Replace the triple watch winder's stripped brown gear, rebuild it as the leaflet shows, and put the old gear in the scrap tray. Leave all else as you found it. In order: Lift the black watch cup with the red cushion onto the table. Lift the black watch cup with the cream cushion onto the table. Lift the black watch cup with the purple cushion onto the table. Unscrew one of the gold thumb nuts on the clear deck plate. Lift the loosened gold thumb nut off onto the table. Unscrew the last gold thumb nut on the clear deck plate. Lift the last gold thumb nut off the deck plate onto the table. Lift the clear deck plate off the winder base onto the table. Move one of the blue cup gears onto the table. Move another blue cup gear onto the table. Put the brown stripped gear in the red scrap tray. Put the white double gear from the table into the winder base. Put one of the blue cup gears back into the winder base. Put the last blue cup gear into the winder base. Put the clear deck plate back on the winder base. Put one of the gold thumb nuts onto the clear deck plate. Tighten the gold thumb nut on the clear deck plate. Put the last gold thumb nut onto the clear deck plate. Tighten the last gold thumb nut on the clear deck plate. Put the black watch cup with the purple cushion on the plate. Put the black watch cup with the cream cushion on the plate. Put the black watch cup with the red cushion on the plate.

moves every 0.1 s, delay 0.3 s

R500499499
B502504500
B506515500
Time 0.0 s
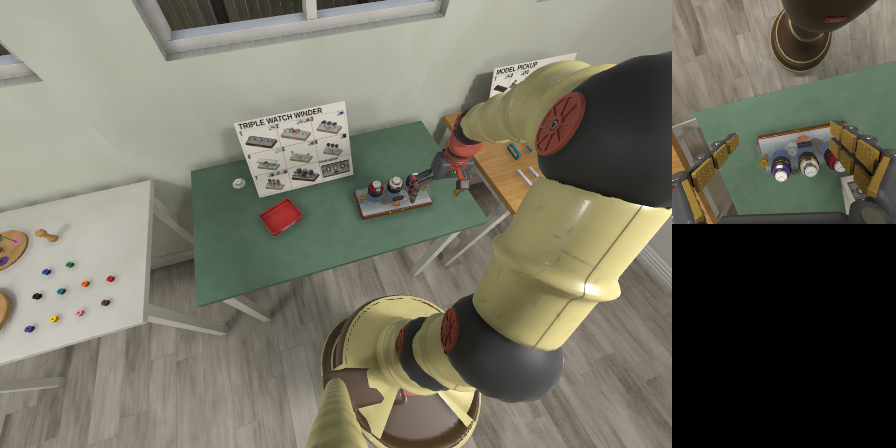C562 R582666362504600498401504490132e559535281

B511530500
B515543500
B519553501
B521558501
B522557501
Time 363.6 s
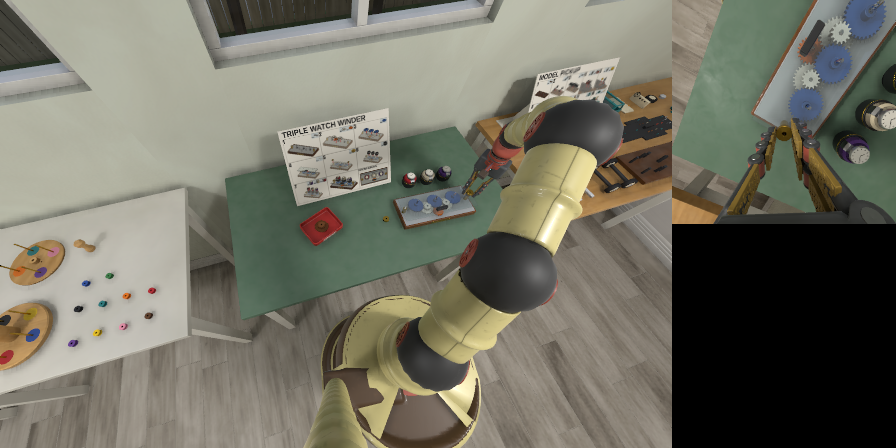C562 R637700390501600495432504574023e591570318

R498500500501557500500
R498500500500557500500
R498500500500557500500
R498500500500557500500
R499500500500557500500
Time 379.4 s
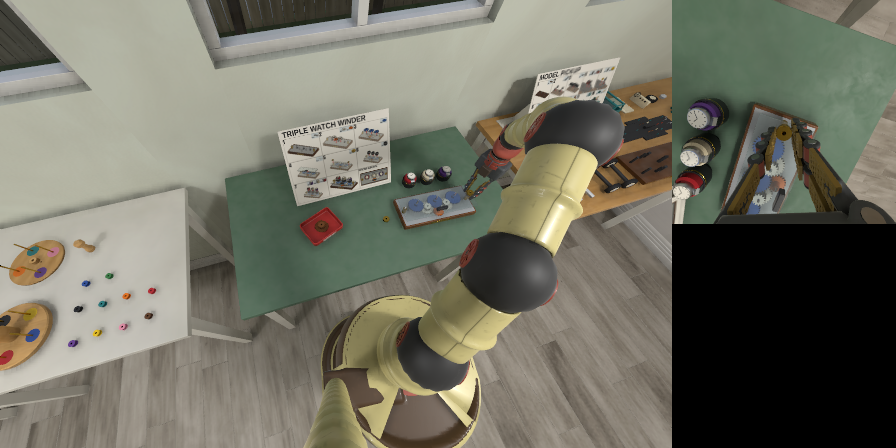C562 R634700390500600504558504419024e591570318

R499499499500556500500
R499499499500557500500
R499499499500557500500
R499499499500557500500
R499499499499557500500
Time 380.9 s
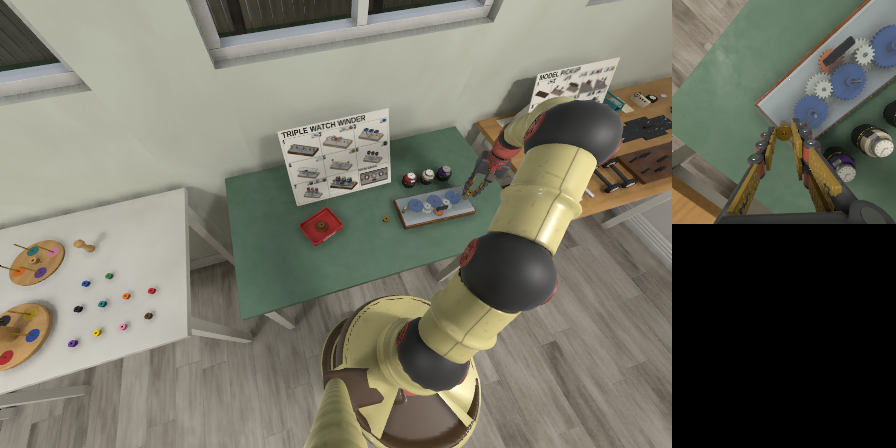C562 R637700391502600495414504550023e591570318

R499499498500557500500
R499499499500557500500
R498499499500557500500
R498499499500557500500
R498499499500557500500
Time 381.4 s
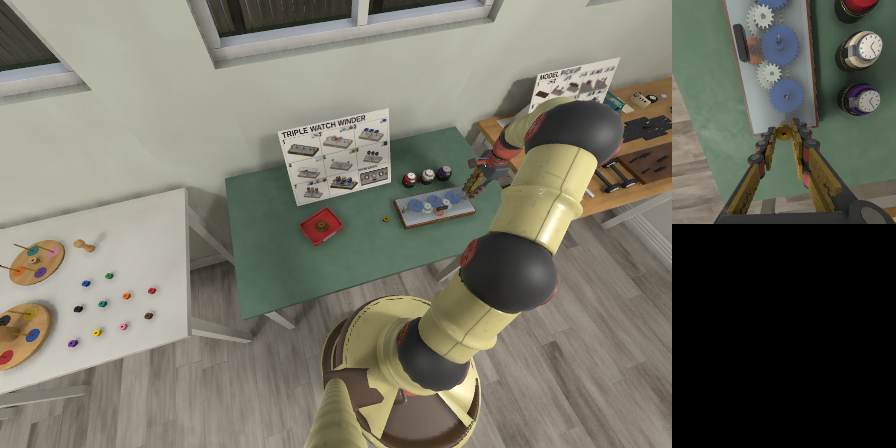C562 R637700389497600496495504600023e592570318

R498499499500557500500
R498499499500557500500
R498498499500557500500
R498498499499551500500
R498498499499540500500
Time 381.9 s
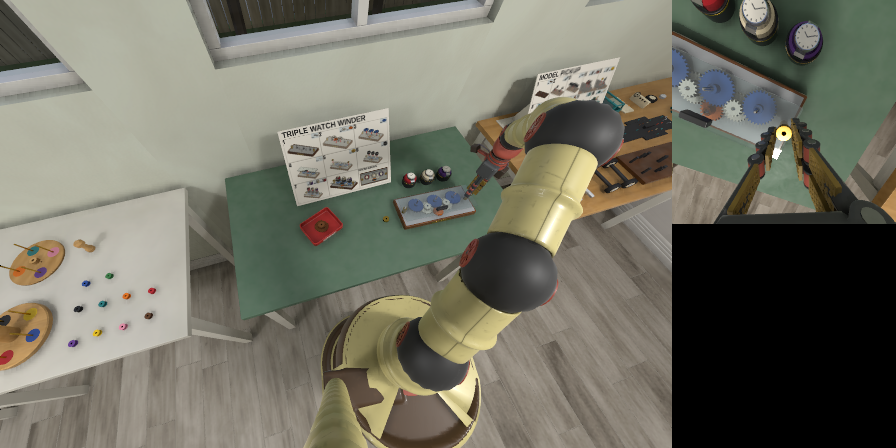C562 R635700389495600500581504559023e591570318

R498498499500526500500
hold
R498498499500503500500
R498498499500500500500
hold
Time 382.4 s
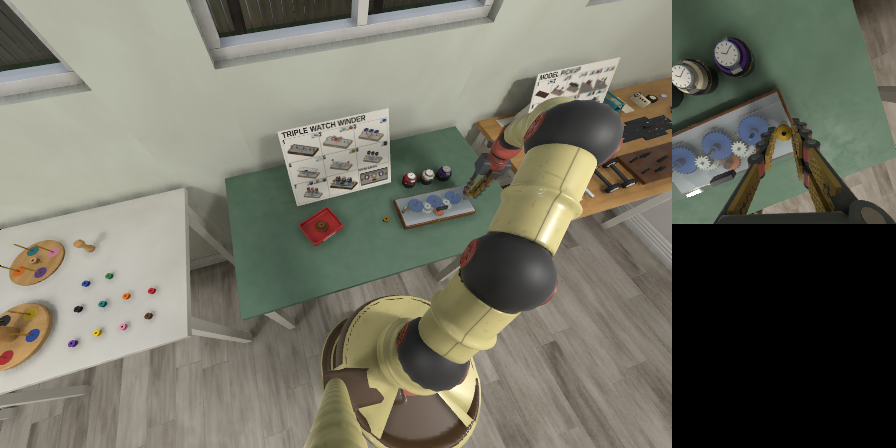C562 R634700389497600503599504486023e591570318

R498498499500500500515
R498498499500500500512
hold
R498498499500499500500
hold
R500498500
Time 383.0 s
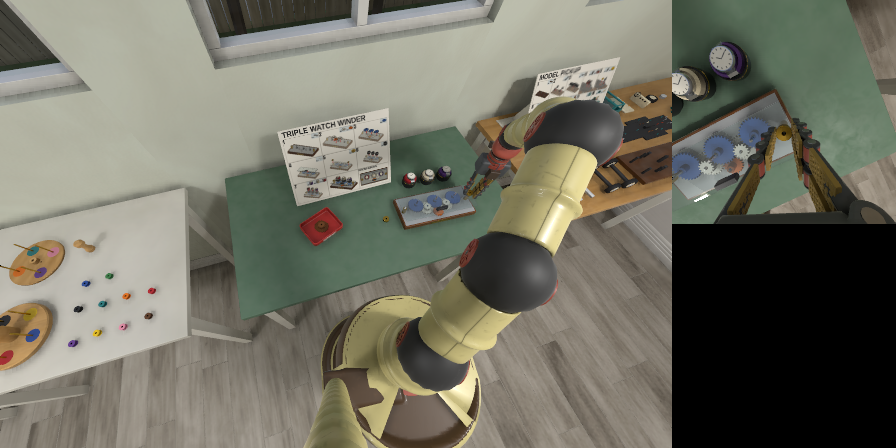C562 R634700389497600503598504482023e591570318

R500498499500498500500
R500498499500489500500
R499498499500477500500
R499498499501462500500
R499498499501450500500
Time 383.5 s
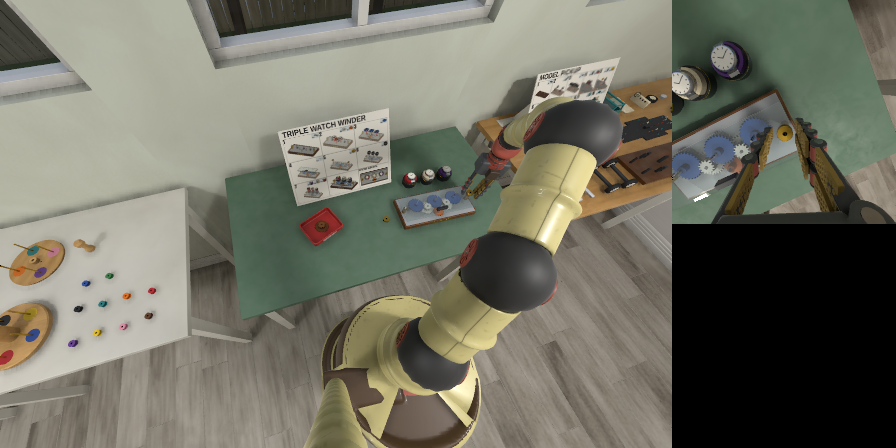C562 R634700389497600503599504484035e591570318

R500498499500444500500
R500498499500443500500
R499499499500443500500
R499499498500443500500
R498498498500443500500
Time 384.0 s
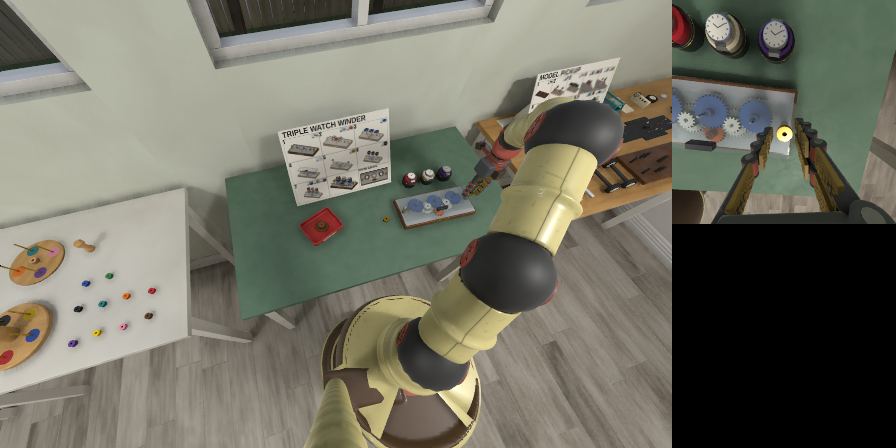C562 R635700389496600500587504549036e591570318

R499497498500444500500
R499497499500444500500
R499498499500443500500
R499498500500443500500
R499498499500443500500
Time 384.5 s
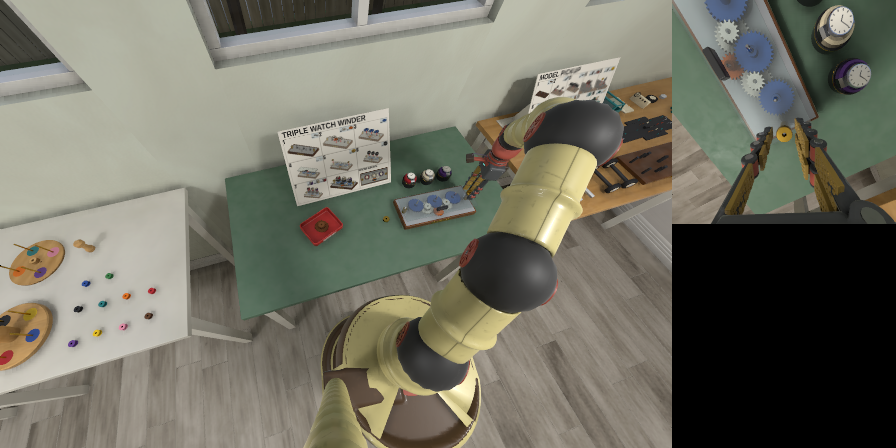C562 R636700389497600496508504600035e591570318

R499498499500443500500
R499498499500443500500
R499498499500443500500
R499498499500443500500
R499498499500443500500
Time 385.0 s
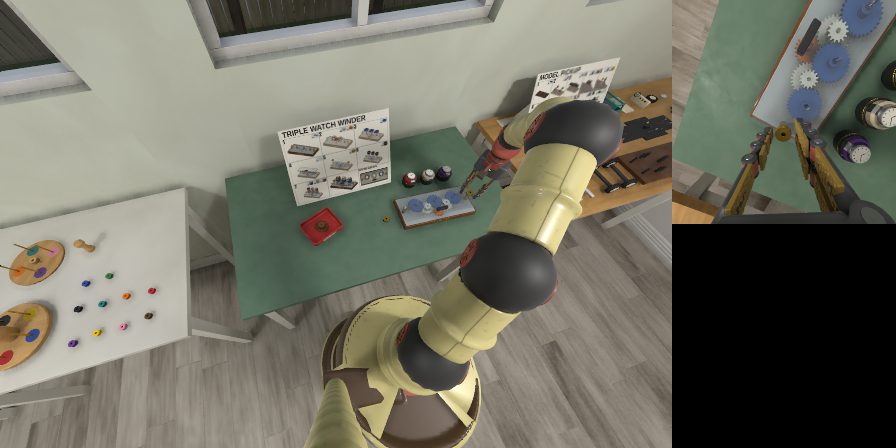C562 R637700390501600495421504561035e591570318

R500498499500443500500
R500498499501443500500
R500498499501444500500
R499498498500444500500
R499498498500443500500
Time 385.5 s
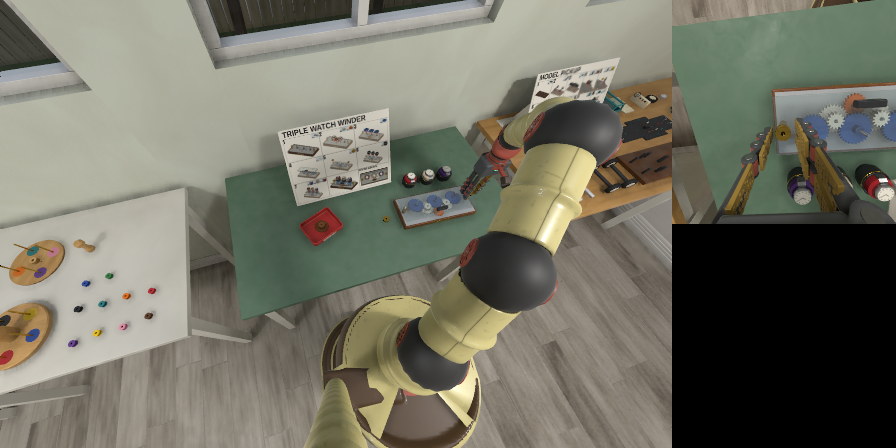C562 R636700392504600498406504467036e591570318

R499498499500443500500
R499498499500443500500
R499498499500443500500
R499499499501445500500
R499499499501454500500
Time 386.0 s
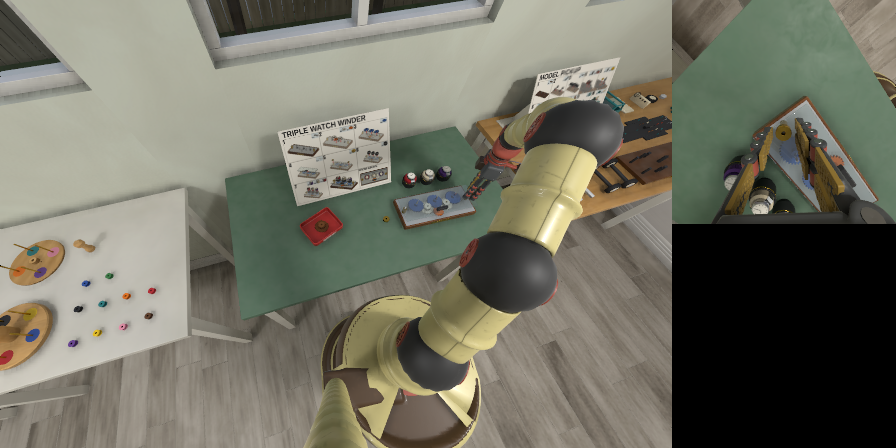C562 R635700392503600503475503403036e592570318

R499498499500466500500
R499498499500481500500
hold
hold
hold
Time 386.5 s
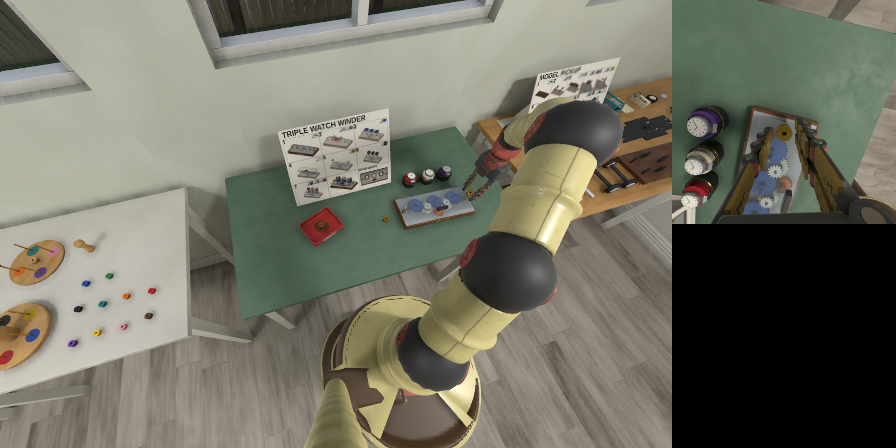C562 R634701391500600504556504417036e592570318

R500497498500501500484
hold
R499498499
hold
hold
hold
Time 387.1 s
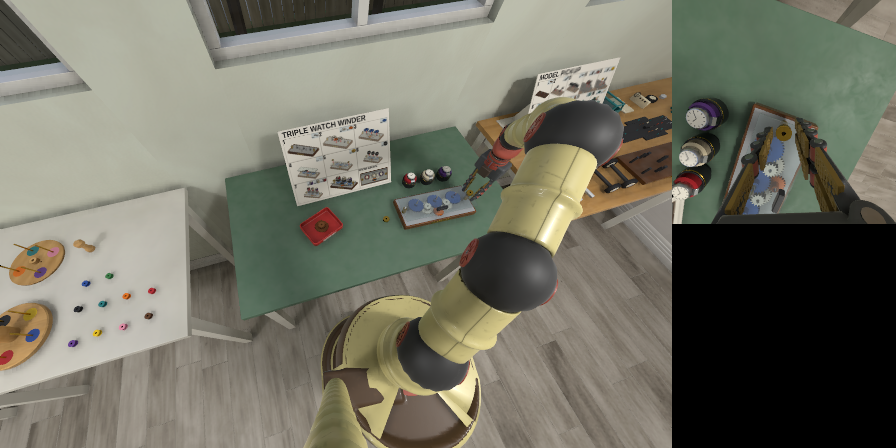C562 R634700390499600504560504420036e592570318

hold
hold
hold
R499498499500499500494
R499498499500501500500
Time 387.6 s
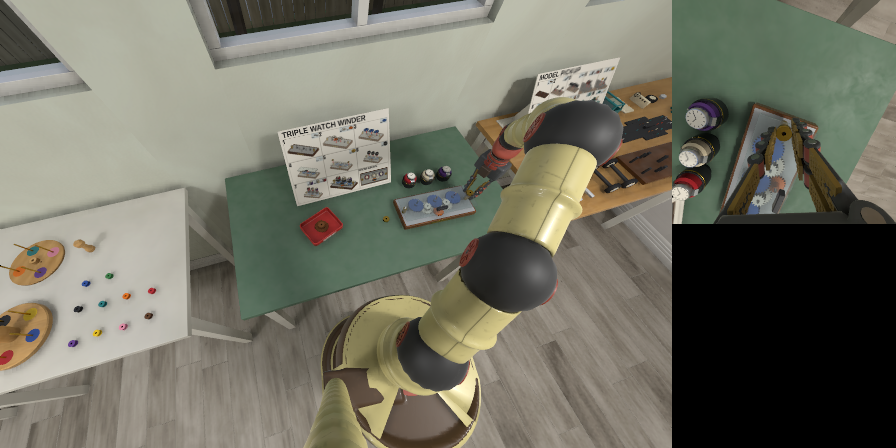C562 R634701390499600504560504420024e592570318

R499498499500511500500
R499498499500523499500
R499497499501538500500
R499497499501549500500
R499497499500556500500
R499497500500557500500
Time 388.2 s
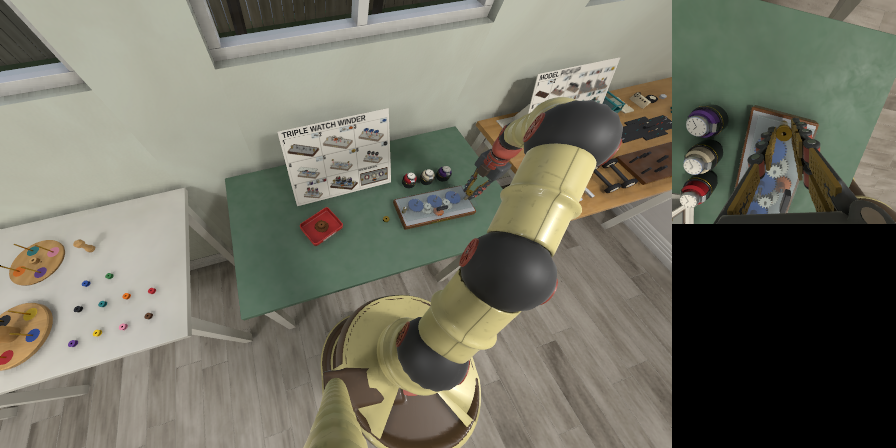C562 R634701391500600504548503412023e592570318

R499497499500557500500
R499497499500557500500
R499497499500557500500
R499497499500557500500
R499497499500557500500
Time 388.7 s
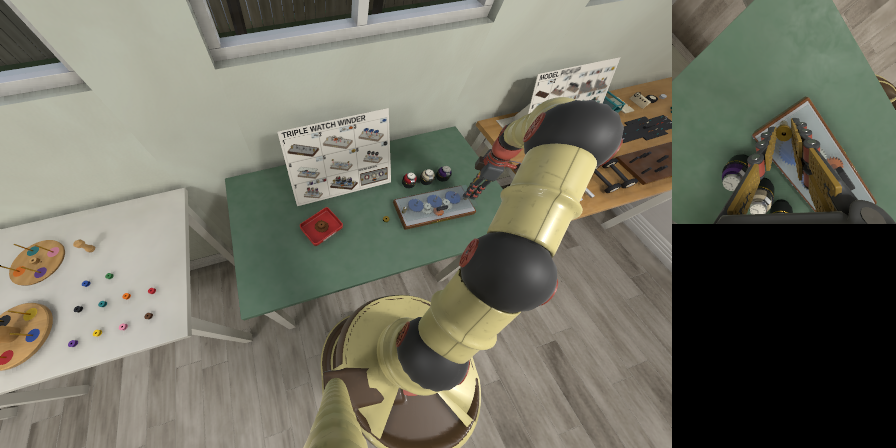C562 R635701392504600503459504409023e591570318

R499497499500557500500
R498497499500556500500
R498498498500556500500
R498498499500557500500
R498498499500557500500
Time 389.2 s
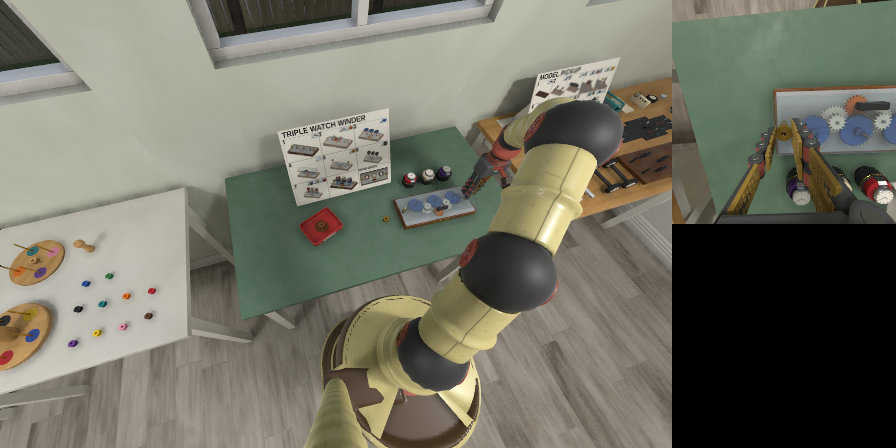C562 R636701391504600498401504484023e591570318

R499498499500557500500
R499498499500557500500
R498498499500557500500
R498498499500557500500
R498498499500557500500
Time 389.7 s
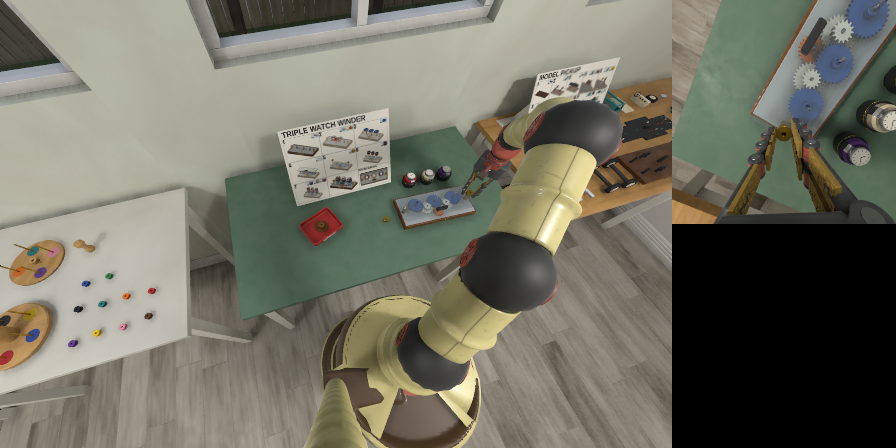C562 R637701390501600495432504573023e591570318

R498498499500557500500
R498498499500557500500
R498498499500557500500
R498498499500557500500
R498498499500557500500
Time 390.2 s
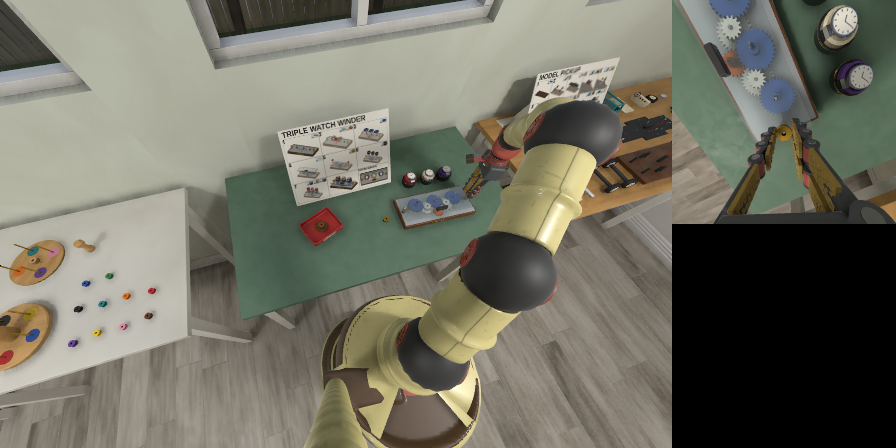C562 R636701389497600497523504597023e591570318

R498498499500557500500
R498498499500555500500
R498498500500546500500
R498498500500534500500
R498498500500519500500
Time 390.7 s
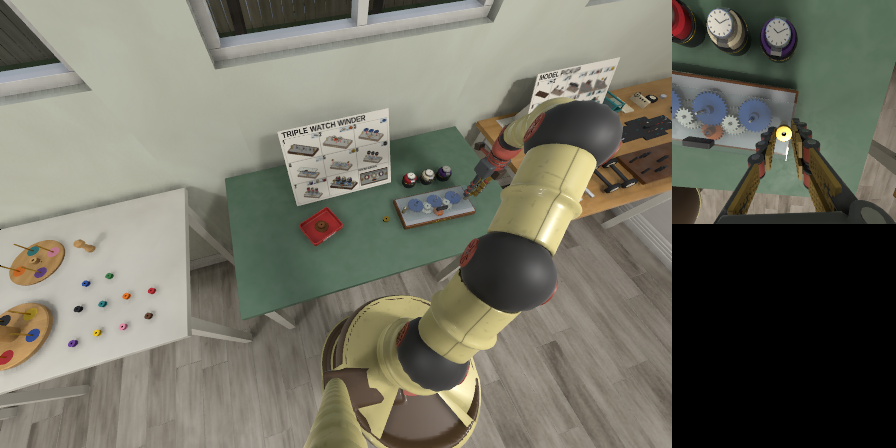C562 R635701389496600501594504534023e591570318

hold
hold
hold
R499498499500500500500
hold
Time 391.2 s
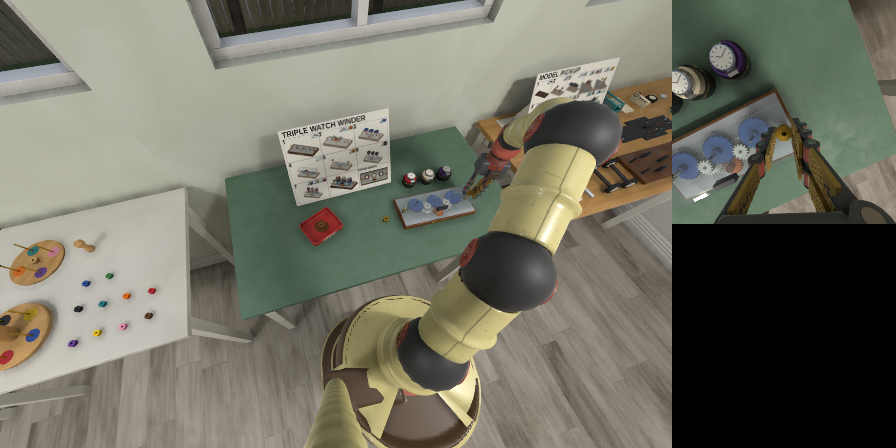C562 R634701390497600503599504483023e591571319

hold
hold
R499498499500500500500
hold
hold
hold
R499498499500500500514
R499498499500500500512
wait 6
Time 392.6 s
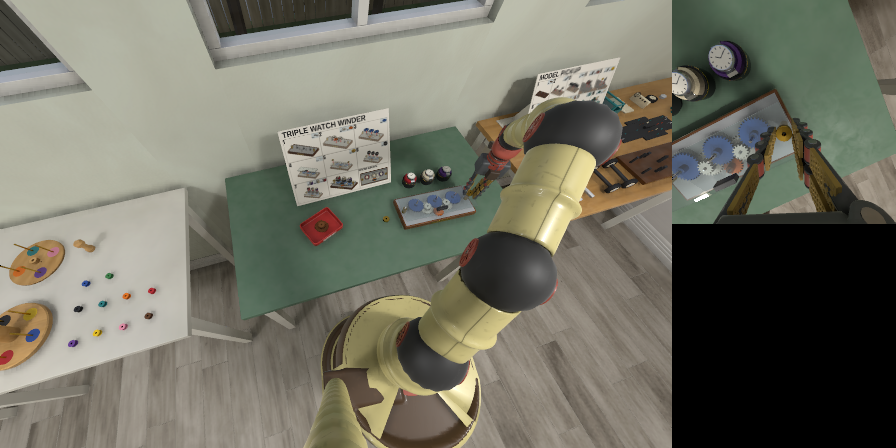C562 R634701389497600503598504483028e592571318

R499498498500497500500
R499498499501487500500
R499498499501475500500
R499498499500460500500
R499498499500449500500
R499498499500444500500
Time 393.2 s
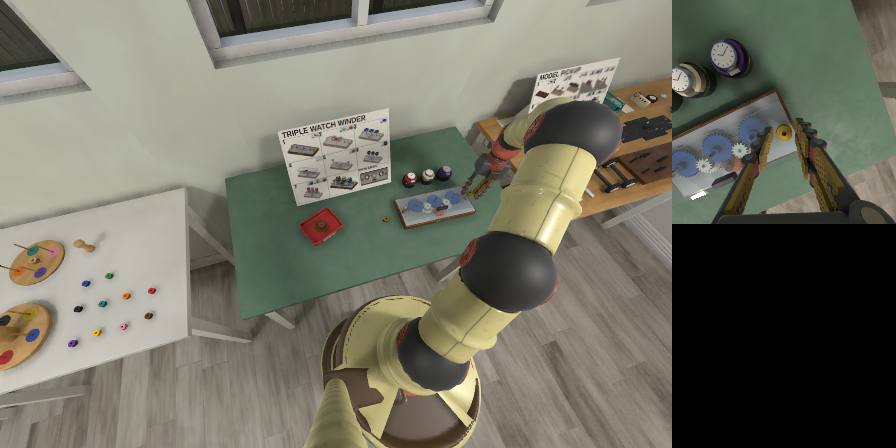C562 R634701389496600503599504489035e592570318

R499498499500443500500
R499497499500443500500
R499497499500443500500
R499497498500444500500
R499498498500443500500
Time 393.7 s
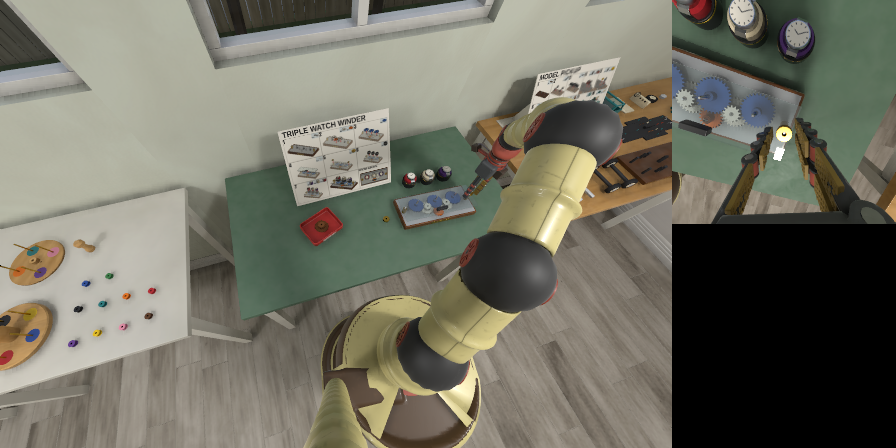C562 R635701389495600499574504567035e592570318

R499498499500443500500
R499498499500443500500
R499498499500444500500
R499498499500443500500
R500498499500443500500
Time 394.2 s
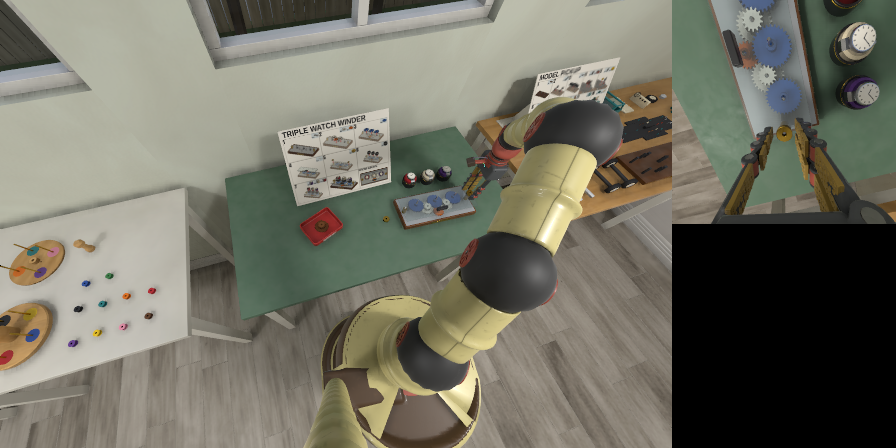C562 R637701389498600496485504599035e591570318

R500498499500443500500
R500498499500443500500
R499498499500443500500
R499498499500444500500
R499498499500444500500
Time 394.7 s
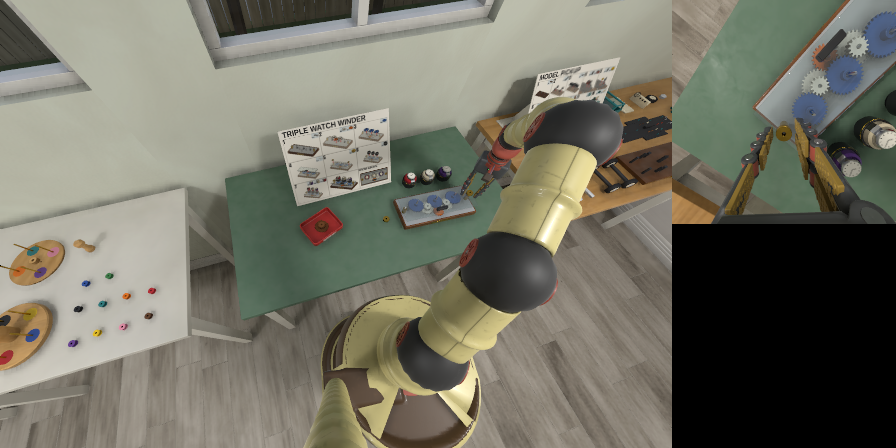C562 R637701391502600496409504542035e592570318

R499498499500443500500
R499498499500443500500
R499498499500443500500
R499498499500443500500
R499499499501443500500
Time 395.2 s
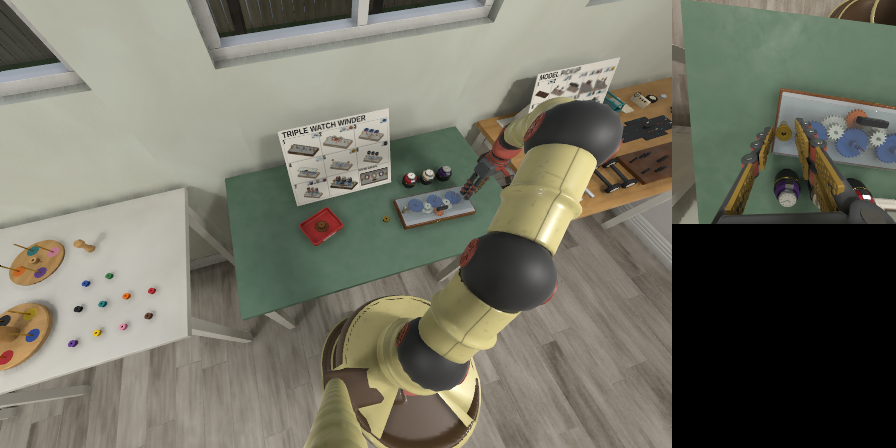C562 R636701392505600499415504448035e592570318

R498499499501443500500
R498498498500443500500
R498497499500446500500
R499498499500456500500
R499499499500468500500
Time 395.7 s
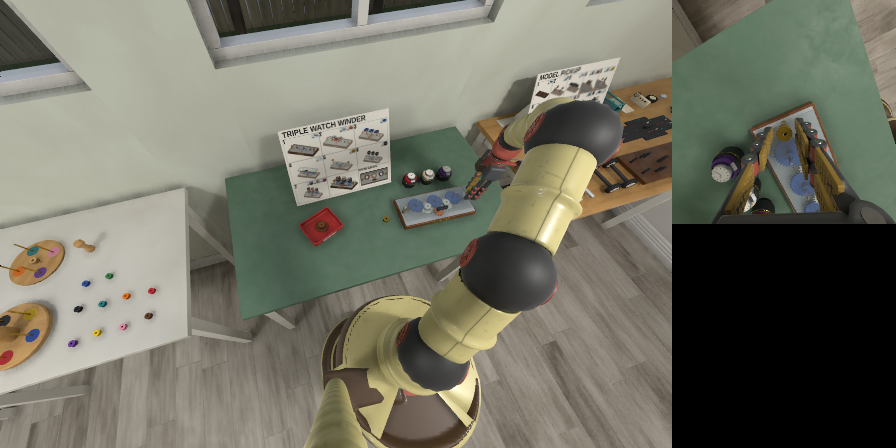C562 R634701391503600504497504400035e592570318

R499498499500482500500
hold
hold
hold
R500498498500501500483
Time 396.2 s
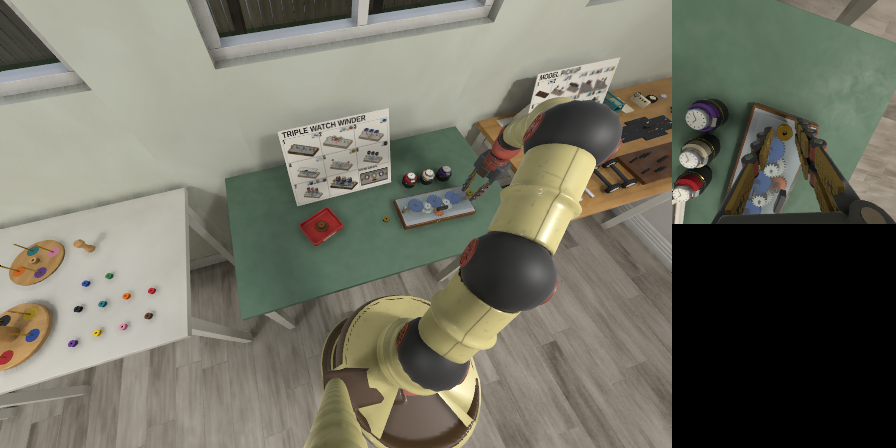C562 R634701391500600504561504421035e591570318

hold
hold
hold
hold
hold
hold
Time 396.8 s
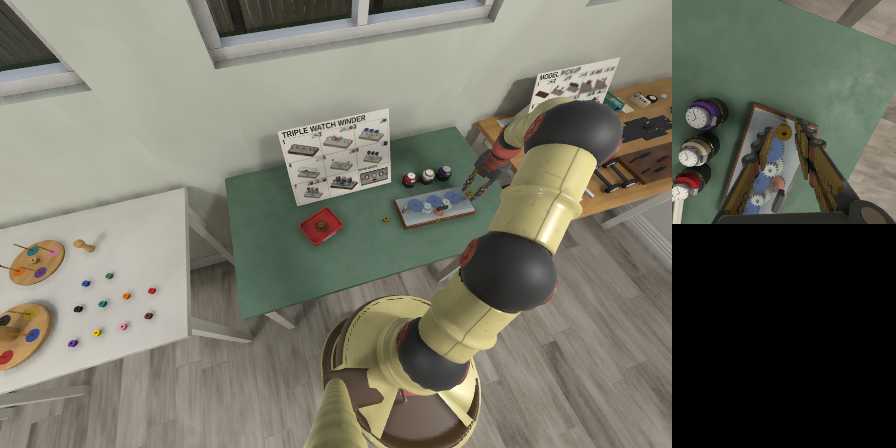C562 R634701390499600504561504421033e592570318

hold
R499498499500499500492
hold
hold
hold
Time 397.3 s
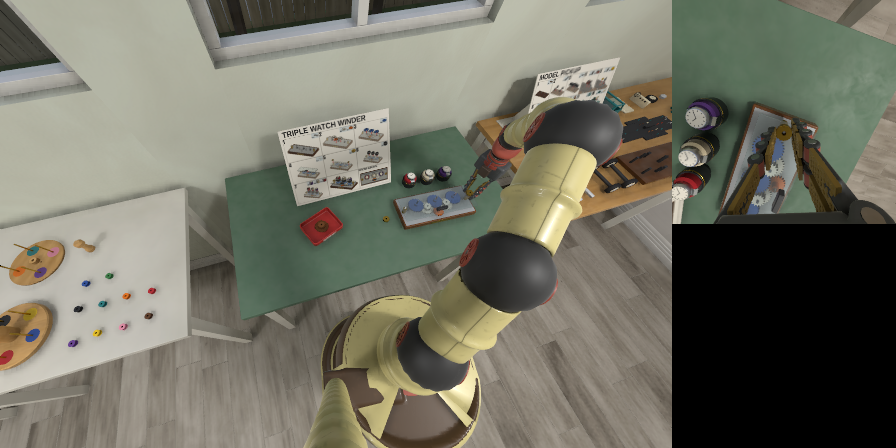C562 R634701390499600504561504421024e592570318

hold
hold
R499498499501504500504
R499498499501516500500
R499498498500529500500
R499498498500536500500
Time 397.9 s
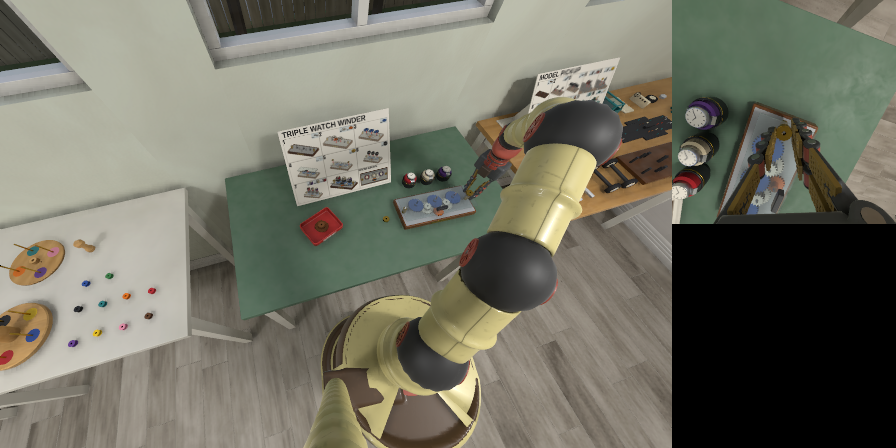C562 R634701390499600504561504421023e592570318

R499498498500538500500
R499498499500538500500
R499498499500538500500
R499498499500537500500
R499498499500537500500
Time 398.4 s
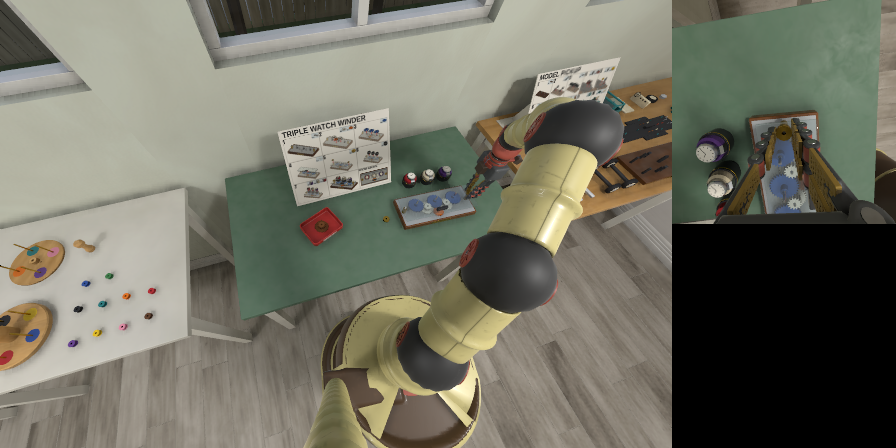C562 R634701391502600504513504401023e591570318

R499498499500537500500
R499498499500538500500
R499498499500538500500
R499498499500538500500
R499498498500537500500
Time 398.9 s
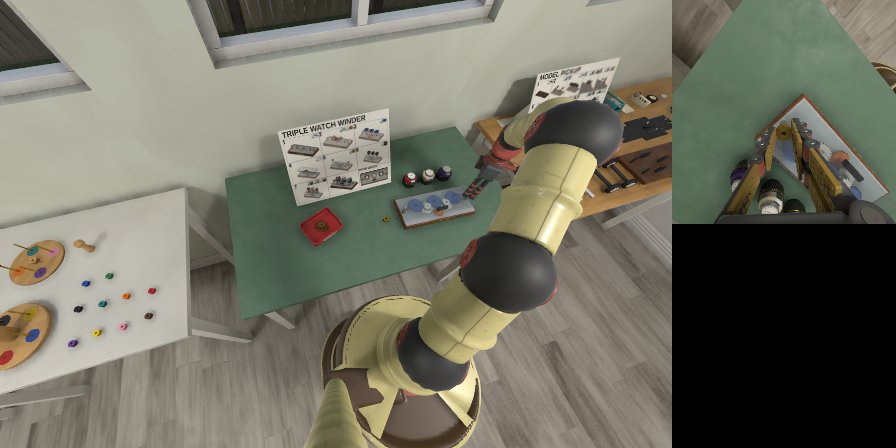C562 R635701392504600502450504413023e591570318

R499498498500537500500
R499498498500538500500
R499498499500536500500
R499498498500529500500
R499497498500522500500
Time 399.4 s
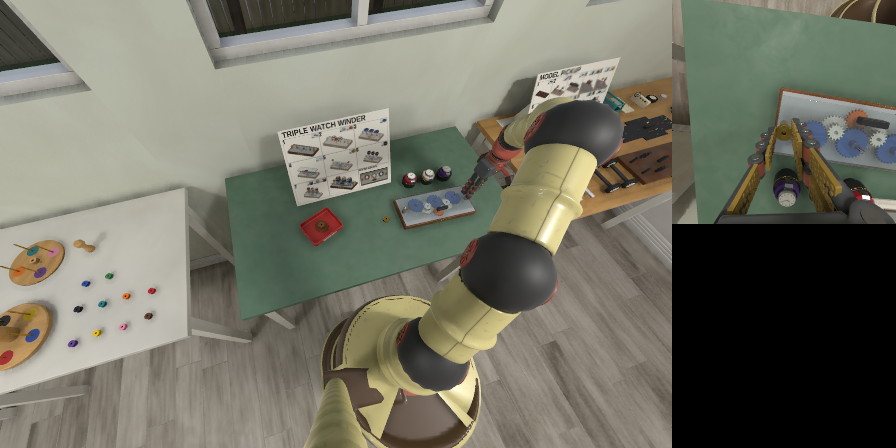C562 R636701392504600499408504462023e591570318

R499498498500518500500
R499498498500517500500
R498498498500518500500
R498498498500518500500
R498498498500517500500
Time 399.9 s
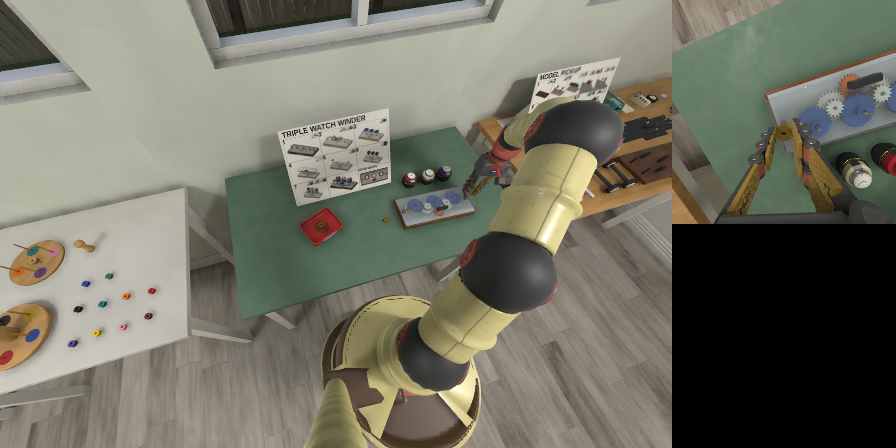C562 R637701391504600498400504505023e591570318

R498498498500517500500
R498498498500517500500
R498498498500517500500
R498498498500517500500
R498498498500518500500
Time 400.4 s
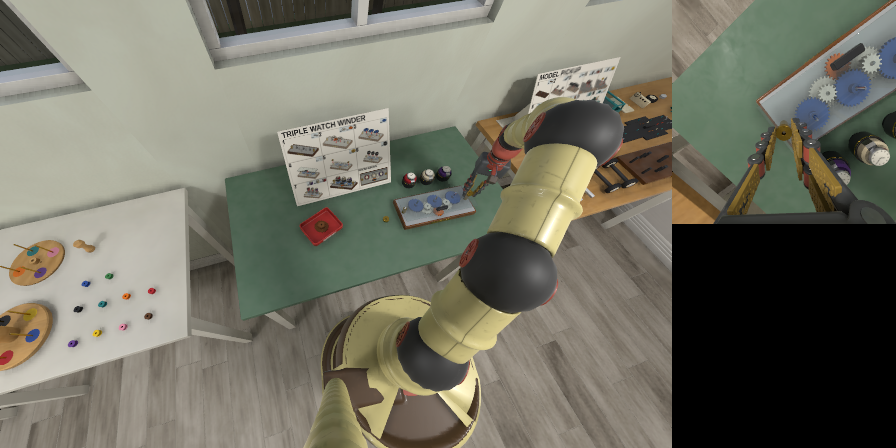C562 R637701391503600497407504535023e591570318

R498498498500518500500
R498498498499517500500
R498498498499517500500
R498498498500517500500
R498498498500518500500
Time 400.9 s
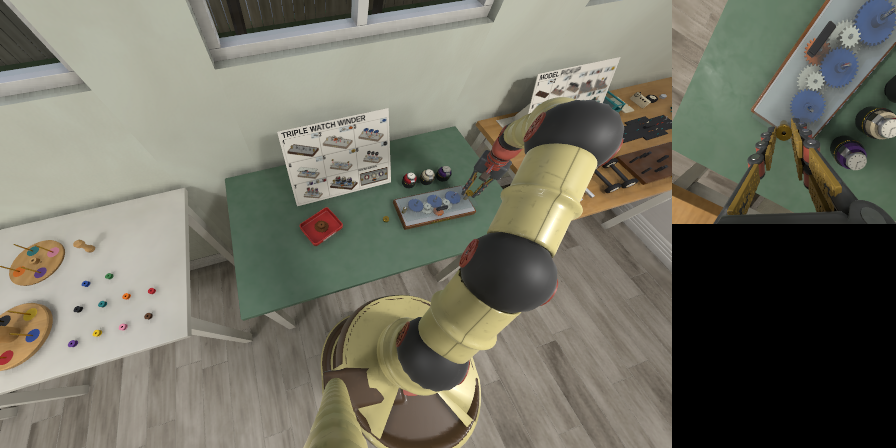C562 R637701390502600496422504562023e591570318

R498498498500518500500
R498498498500517501500
R498498498500517500500
R498498498500517500500
R498498498500518500500
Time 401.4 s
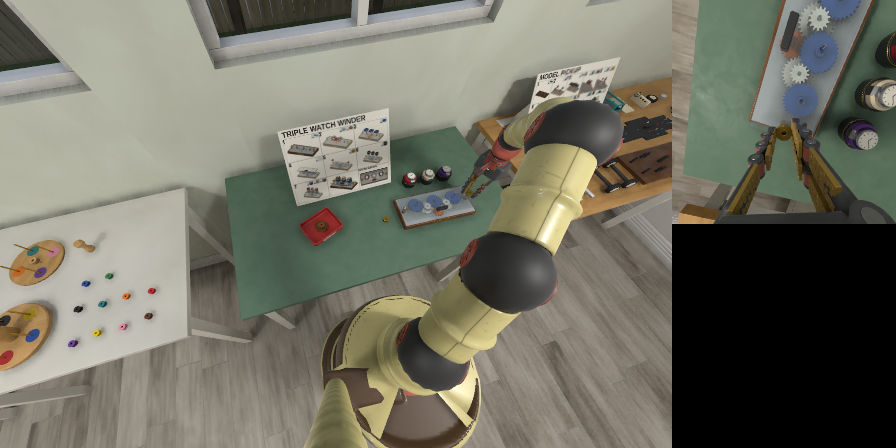C562 R637701390500600496444504583023e591570318

R498498498500518501500
R498498498500517501500
R498498498500512501500
R498498498500508500500
R498498498500507500500
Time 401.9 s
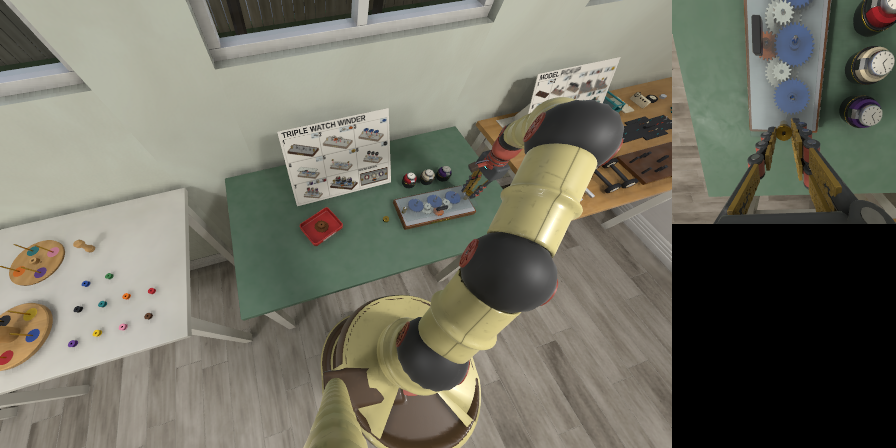C562 R637701389499600496471504596023e591570318

R499498499500499500500
hold
R499498499500497500500
hold
hold
